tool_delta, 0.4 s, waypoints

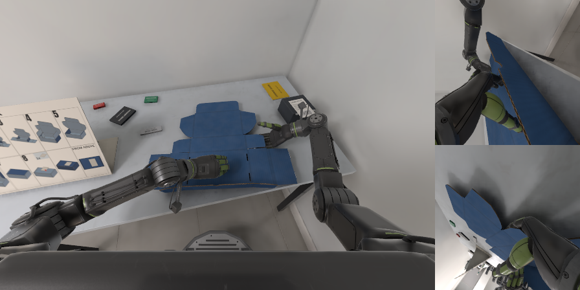R 160 541 442, -100 -9 2, -9 99 14, 96, tips 15 -12 123, 21 100 126, 4 107 125, -12 106 122, -28 104 102. L -27 575 287, 3 84 54, -100 4 -1, 96, tips 15 12 123, 21 -106 124, 5 -106 125, -13 -107 122, -28 -104 102. Base. Head 0 55. Camera 1417, 0 82 57, 100 0 0

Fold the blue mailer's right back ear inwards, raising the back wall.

R499499500500500500500t500500500i500497501m500500500r500500500l499501501 L517501521501495500500t500500500m500500500r500500500l500500500 B500500500
